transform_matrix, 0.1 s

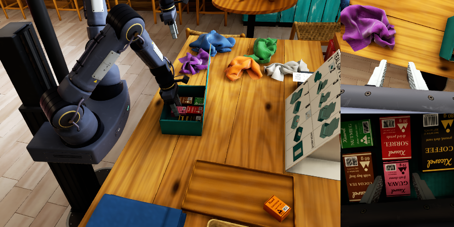R 389 108 32, 26 -1 -97, -4 -100 0, 57. L 353 435 240, 18 0 -98, 0 -100 0, 40. Base. Camera 553 -869 808, -16 76 -63, 99 13 -9
right matrix: 0.965 -0.039 0.259 0.389 -0.038 -0.999 -0.007 0.108 0.259 -0.003 -0.966 0.032; gripper: 0.057
left matrix: 0.984 0.002 0.175 0.353 0.002 -1.000 0.001 0.435 0.175 0.000 -0.984 0.240; gripper: 0.040
base: 0.000 0.000 0.000

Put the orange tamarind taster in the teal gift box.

right gripper: 0.052
left matrix: 0.985 0.002 0.175 0.353 0.001 -1.000 0.002 0.435 0.175 -0.002 -0.985 0.239
